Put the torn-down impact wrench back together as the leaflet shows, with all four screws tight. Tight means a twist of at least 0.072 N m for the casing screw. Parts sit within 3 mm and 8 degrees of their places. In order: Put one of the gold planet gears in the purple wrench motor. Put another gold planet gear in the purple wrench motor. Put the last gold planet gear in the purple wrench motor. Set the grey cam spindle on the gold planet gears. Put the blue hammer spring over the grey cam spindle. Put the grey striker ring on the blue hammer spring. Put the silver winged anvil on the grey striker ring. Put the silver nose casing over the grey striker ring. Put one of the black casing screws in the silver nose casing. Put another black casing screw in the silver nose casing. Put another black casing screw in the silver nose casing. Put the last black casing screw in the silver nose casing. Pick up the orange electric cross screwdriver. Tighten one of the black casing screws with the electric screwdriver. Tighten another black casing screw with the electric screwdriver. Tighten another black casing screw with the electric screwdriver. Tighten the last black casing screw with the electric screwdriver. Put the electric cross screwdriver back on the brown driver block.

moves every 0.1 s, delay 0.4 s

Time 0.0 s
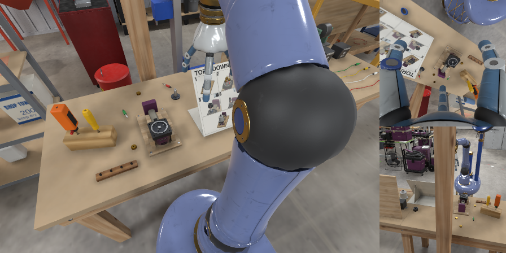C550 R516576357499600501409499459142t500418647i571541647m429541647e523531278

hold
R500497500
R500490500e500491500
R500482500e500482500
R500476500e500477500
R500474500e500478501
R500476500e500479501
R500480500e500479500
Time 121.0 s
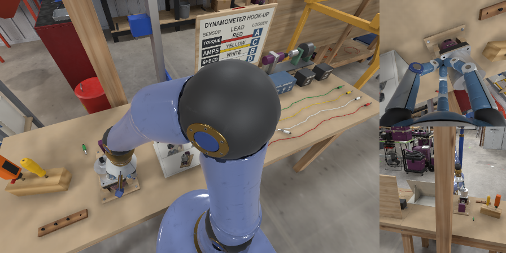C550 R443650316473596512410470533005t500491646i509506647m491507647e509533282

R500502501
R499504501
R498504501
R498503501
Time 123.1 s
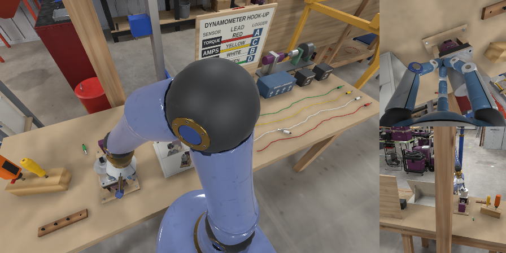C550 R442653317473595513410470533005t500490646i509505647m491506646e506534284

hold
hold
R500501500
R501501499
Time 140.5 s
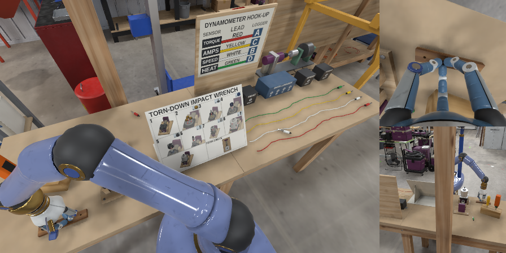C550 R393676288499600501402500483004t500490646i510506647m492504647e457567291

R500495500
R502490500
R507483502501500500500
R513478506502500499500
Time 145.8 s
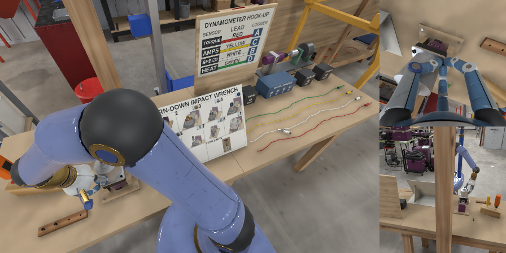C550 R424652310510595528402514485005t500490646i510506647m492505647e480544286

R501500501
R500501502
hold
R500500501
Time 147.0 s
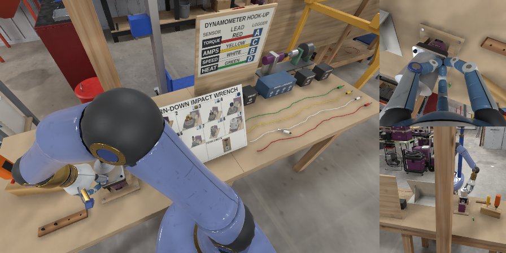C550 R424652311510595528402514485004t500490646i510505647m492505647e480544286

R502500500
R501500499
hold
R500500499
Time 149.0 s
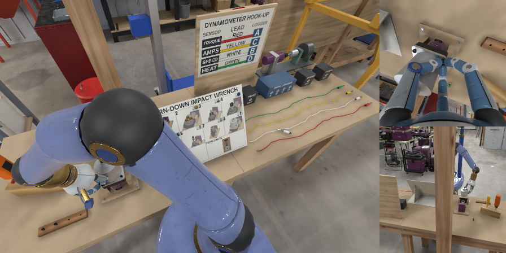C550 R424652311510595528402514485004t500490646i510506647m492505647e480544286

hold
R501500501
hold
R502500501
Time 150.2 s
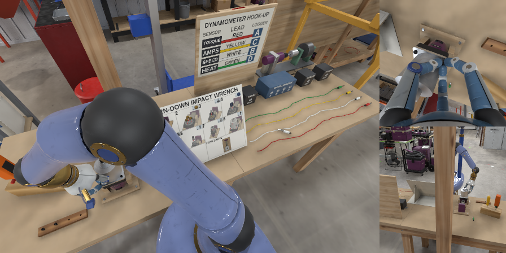C550 R425652311510595528402514485004t500490646i510506647m492505647e480544286

hold
R499500500
R500501501
hold
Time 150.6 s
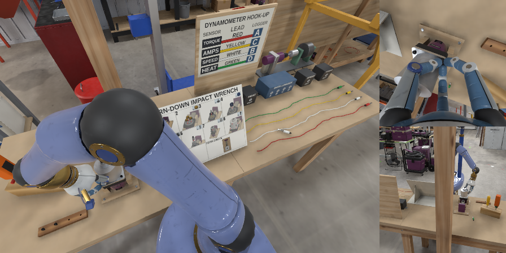C550 R425653311510595528402514485004t500490646i510505647m492505647e480544286

R500500502
R501500502
hold
R501500501
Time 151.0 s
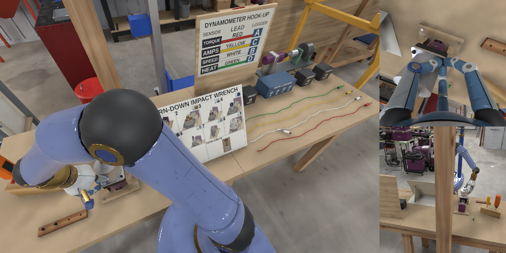C550 R424653311510595528402514485004t500490646i510505647m492505647e480545286

hold
R501500500
hold
hold
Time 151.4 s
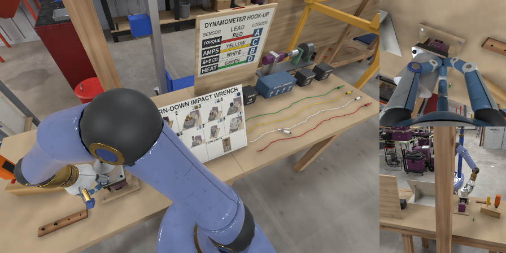C550 R424653311510595528402514485004t500490646i510505646m492505647e480545286

hold
hold
R500500500
R500500499
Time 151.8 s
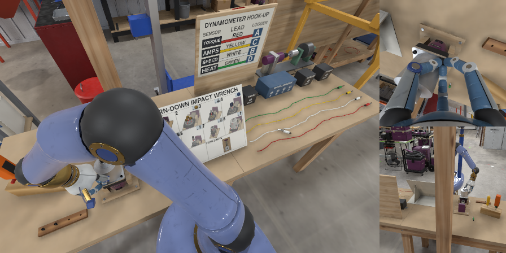C550 R425653311510595528402514485004t500490646i510505646m492505647e480544286

R501501499
R501501498
R501500498
R501500498
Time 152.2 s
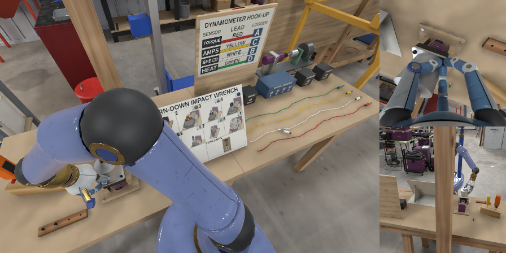C550 R425653311510595528402514485004t500490646i510505646m492505647e480544286

R500500499i496498498m504497497
R499500499
R498501499
hold
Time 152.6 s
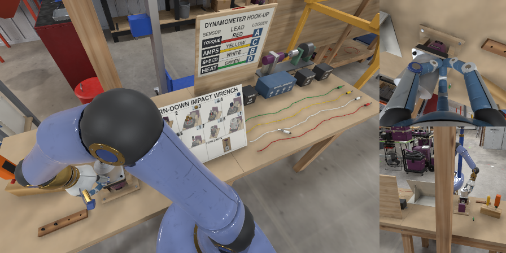C550 R425653311510595528402514485001t500491646i508504645m494504646e480544286

R498500500
R498500501t500505498i497498499
R498500501
R498500502
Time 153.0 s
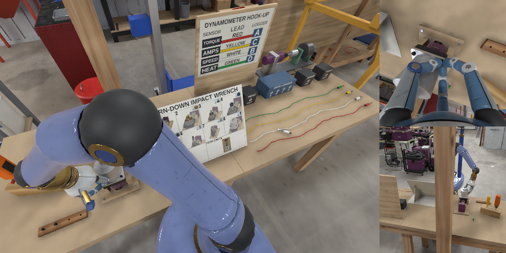C550 R424654310510595528402514485003t500489646i508504645m492505646e479545286

R499501502
R500500502
R501500501
R502500501i496498497
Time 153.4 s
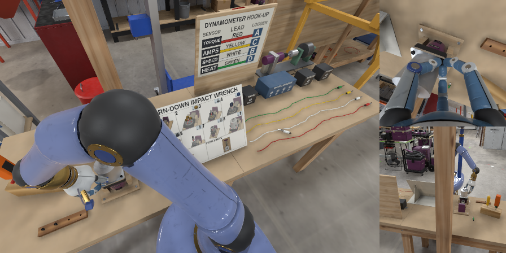C550 R424653310510595528402515485005t500488647i509505646m492505646e479545286

R502501501i497499498
R502500500
R502500500
hold
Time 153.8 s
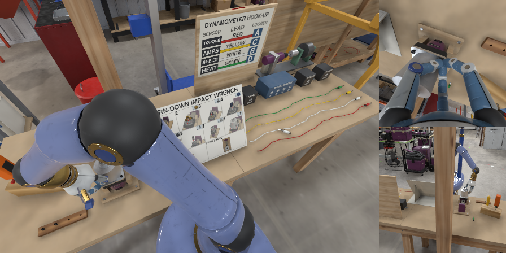C550 R424653311510595528402514485000t500492645i507503645m495503644e479545286

hold
R500500500
Rt500500499i498499499m501499500
Rt500496501i502502501m496502501
Rt500494501i505503501m493504502
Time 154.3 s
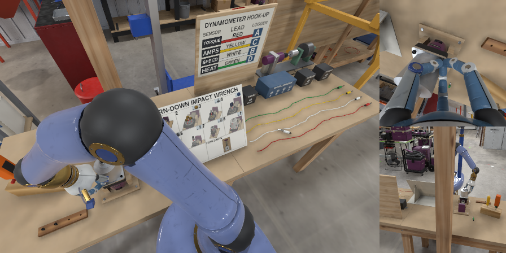C550 R424653311510595528402514485000t500492645i508504645m494504645e480544286

Ri505503501
hold
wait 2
R500499500
R500498499
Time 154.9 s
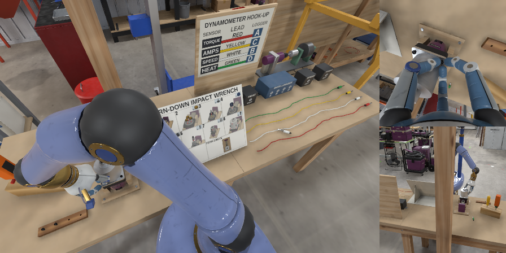C550 R424653311510595528402514485011t500486646i512506646m488507647e480545286

R500496498
R500491497
R500487497t500497500i502502500m498501500
R499486497t500496500i503502500m497502500
R499487497
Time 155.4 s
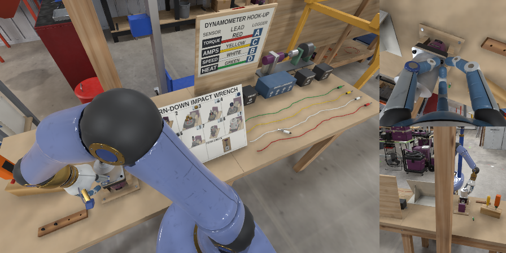C550 R424653311510595528402514485013t500486646i513507646m487507647e480544286

R500492498
hold
hold
hold
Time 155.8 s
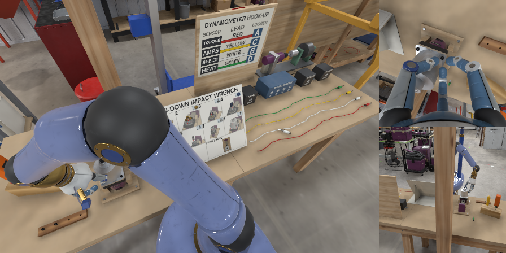C550 R424648309510595528402514485018t500483646i514508646m486508647e482543285

R492500492499497500500
R483502484497492499500
R472510479494484498500
R464518477492476497500
R459522477489469497500
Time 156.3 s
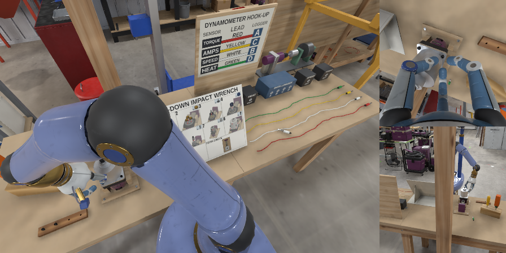C550 R424646309510595528402514484020t500482646i516509646m484509647e483542285

R457523476488464498500
R457524477488461499500
R458524478488462501500
R461523479490467502500
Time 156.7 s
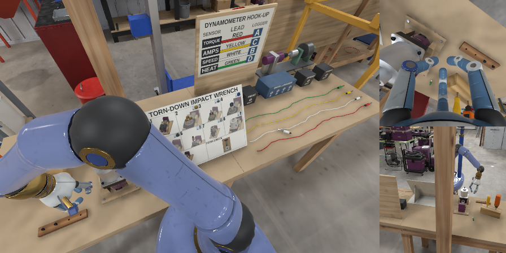C550 R411651300507597522411516458020t500482646i516509646m484509647e475547286

R467521482492474503500
R476519486495483503500
R483517491497491502500
R491510496499496501500
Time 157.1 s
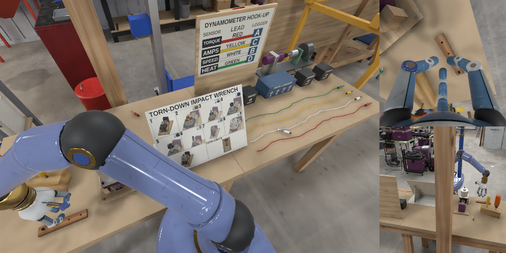C550 R393661292501600506446506416020t500482646i516509646m484509647e463560292

R497504499
hold
hold
R500502500m501499500
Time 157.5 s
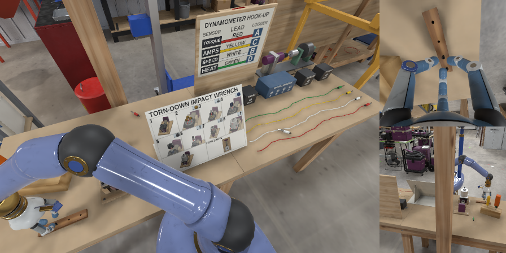C550 R383669287499600500465500406020t500482646i516509646m484509647e455571294

R501505500t500503499i496497498m505497498
R501506500t500502500i499499500m501499500
R501507500t500503499i496498498m504498498
R500510500t500500501i501501501m498501501
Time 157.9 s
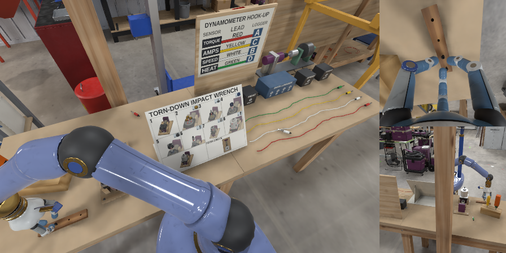C550 R383670287498600500466500406020t500482646i516509646m484509647e454572294

R500513500
R500510500m498501501
R500506500
hold
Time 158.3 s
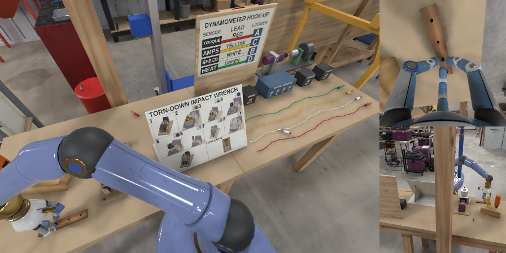C550 R383673287498600500466500406014t500484646i513507645m487507646e453573294

hold
hold
R501500500
hold
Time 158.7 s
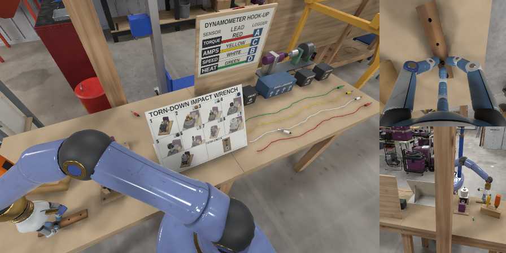C550 R383676287499600500466500406017t500483647i514508646m486508647e452575295

R500501500
R500501500
Rt500506500i496498500m504497500
hold
R500500500t500506500i496497500m505497500
Rt500506500i496497500m505497500
Rt500506500i496497500m505497500
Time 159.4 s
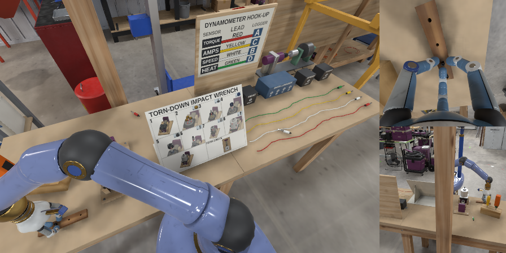C550 R383677287498600500466500406017t500483647i514508646m486508647e452576295

Rt500502498i497499498m503499498
Rt500504496i493496495m507496495
hold
R500501500i494497497
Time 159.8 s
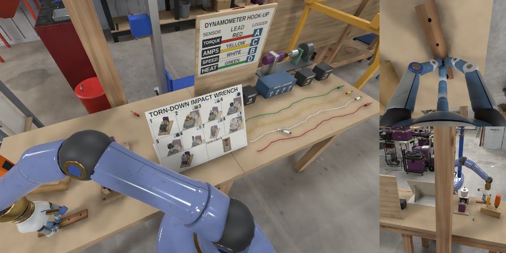C550 R383677287498600500466500406007t500490647i511506647m490506647e452576295

Rm506498497
hold
hold
R500499500
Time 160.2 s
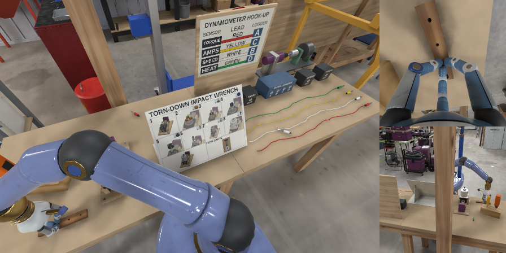C550 R383677287498600500466500406004t500491646i510505646m491505646e452576295

R500497500499500501500
R500496500
R501495500
hold
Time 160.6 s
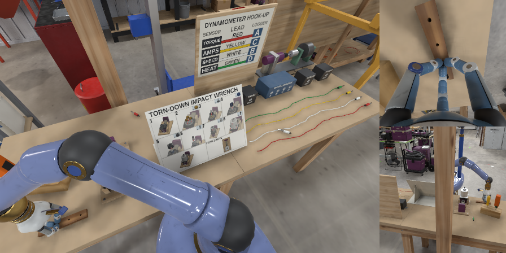C550 R383677287498600500466500406004t500491646i510506646m491505646e452576295

hold
hold
R500495501
R500490501
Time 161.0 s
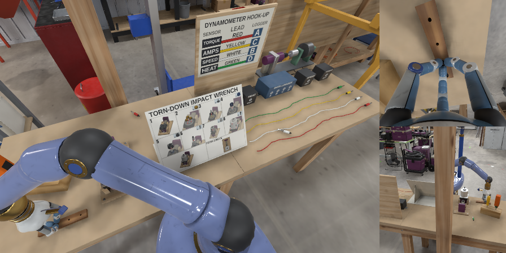C550 R383676287498600499466499406005t500491646i510506646m491505646e453575295

R500481505
R500472511499500500500
R501460521498500500500
R503452530498500501500
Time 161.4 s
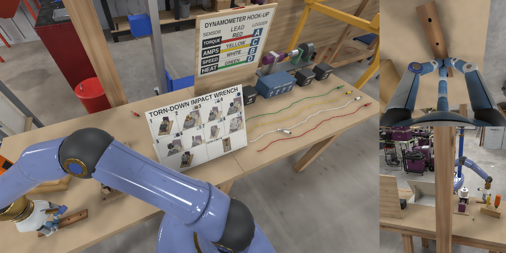C550 R383675287498600499466499406005t500491646i510506646m491505646e453574295

R504447536497500501500t500503499i493496496
R504445538496500501500
R503444539496500501500
R503444539496500501500
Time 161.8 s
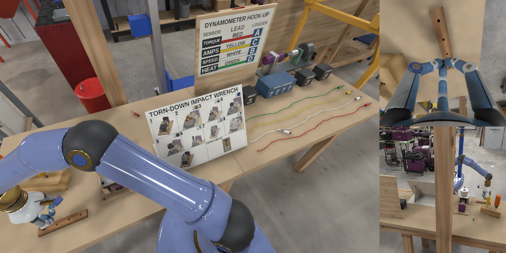C550 R383664292497600498466497406005t500491646i510506646m491505646e457570297

R504443539495500501500
R507444541495500501500
R518458545495500501500
R530474550495500502500
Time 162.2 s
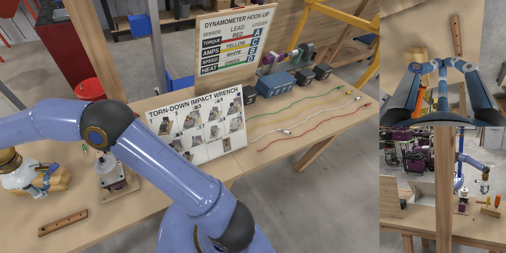C550 R385641307495600493466492406005t500490646i510505646m491505646e464563304

R539489552495500502500
R545500549495500501500
R549518535495500501500
R552534519495500501500t500504498i494498497m505497497
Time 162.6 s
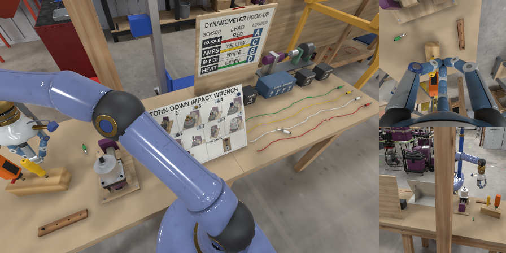C550 R389619324493599487466485407005t500490646i510505646m491505646e468563310

R553543507496500501500
R549545501496500501500
R543543499497500501500
R536537498498499501500
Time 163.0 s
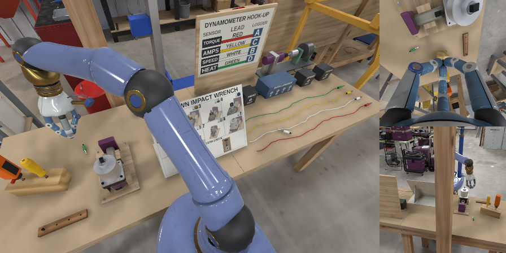C550 R406619343490597479467477409005t500490646i510505646m491505646e483557319

R527530495498499500500
R517524492
R507519491
R501515492
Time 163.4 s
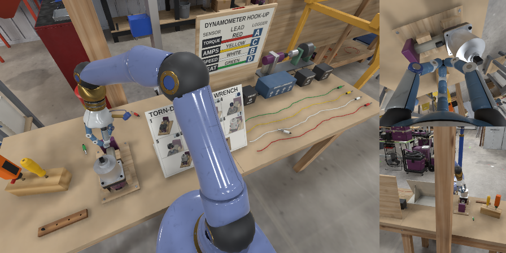C550 R426638344487596474467471410005t500490646i510506646m491505646e499551322

R499509495
hold
hold
hold
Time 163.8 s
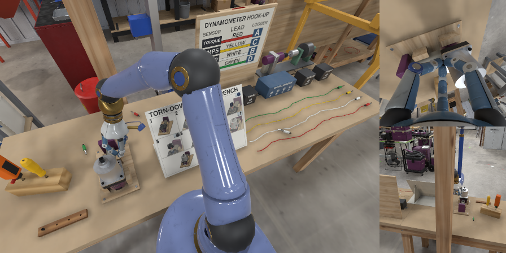C550 R434649342487595472468469410005t500490646i510506646m491505646e503550323

R499500499
R498501497
R498502497i494496497
R499503497
hold
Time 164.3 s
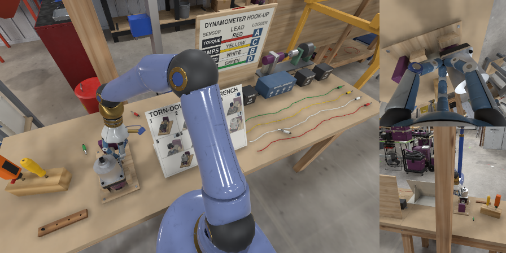C550 R434652340488595472468470410005t500490646i510506646m491505646e502551323

R500502498
hold
R500501500
hold
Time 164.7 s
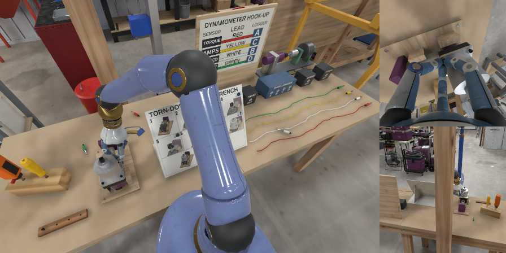C550 R434652339488595472468470410005t500490646i510505646m491505646e501551323

R499501501
Rt500504499i496498498
R500500501t500503499
R501500501t500500501i501501502m499501502
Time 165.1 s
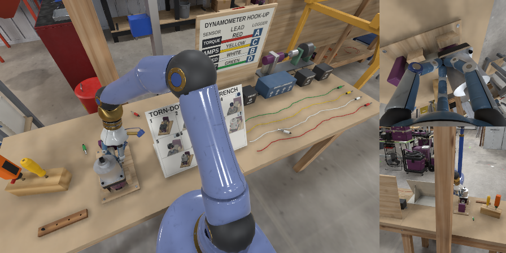C550 R434653339488595472468470410005t500490646i510505646m491505646e501551323

R500500500t500503501i499499502m501499502
Ri498499501m502499501
Rt500504500i496498500m504498500
Rt500505498i495497498m505497498
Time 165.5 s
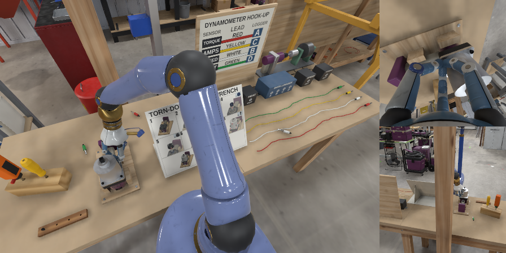C550 R433653339488595472468470410000t500492646i507504645m493504645e501552323

Rt500507496i492495495m508495495
Ri492496495m507495495
Rt500503498i496498497m503497497
Rt500496499i502501499m497501499
Rt500492500i506503500m494503500
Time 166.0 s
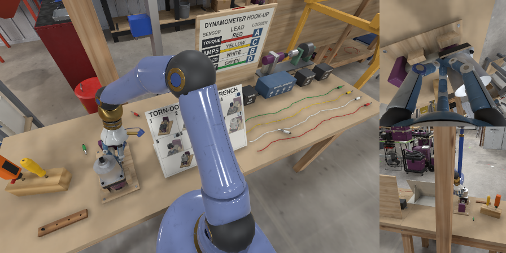C550 R433653339488595472468470410000t500494647i507504647m494504647e501552324

hold
Rt500495500
hold
hold
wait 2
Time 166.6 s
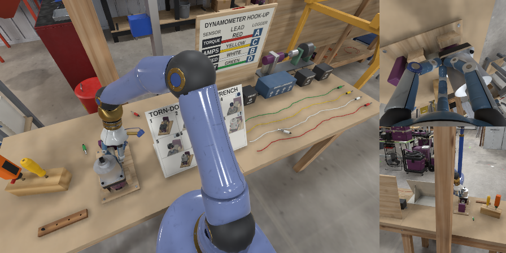C550 R433654339488595472468470410009t500487647i511506646m490506646e501552324

R500499500
R501497501
R501494502
R502490503
R502486503t500497500i503502500m497502500
R502485503t500496500m496502500
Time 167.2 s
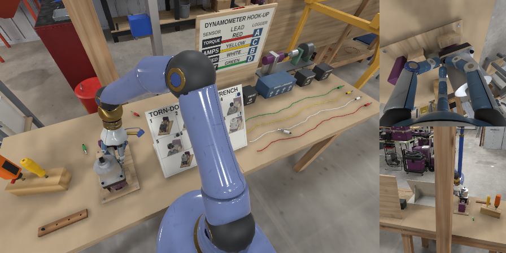C550 R433653339488595472468470410013t500485647i513507647m488507647e501552323

R501487503
R501492502
hold
hold
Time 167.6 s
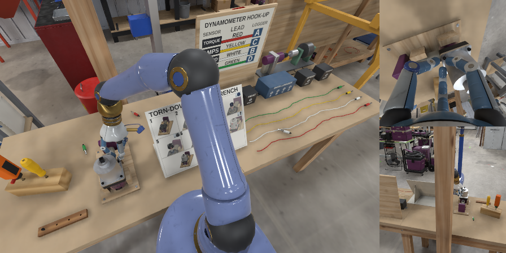C550 R434649340487595472468470410015t500484647i514508647m487508647e502550322

R499499501
R497489504500503499500
R493476507500508497500
R485461504500514496500
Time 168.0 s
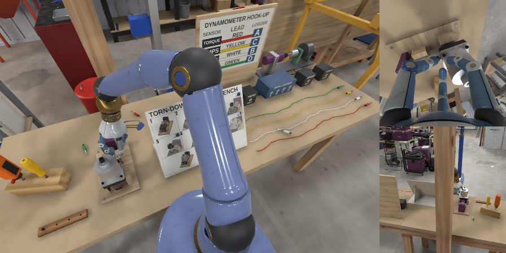C550 R434646341487595472468470410020t500481647i515509647m484509647e503549321

R476450500500519494500
R471444496500524492500
R468443493500529491500
R465447487500534491500
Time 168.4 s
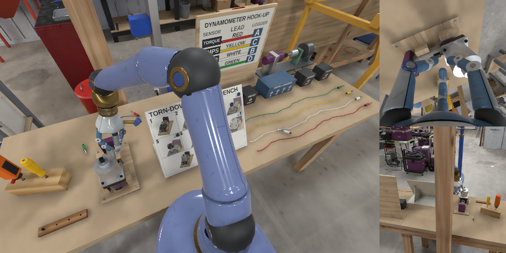C550 R432639343488596473460471413021t500481647i516509647m484509647e502549320

R461455478501538490500
R457473466501540490500
R454490457501541491500
R454502453502542492500
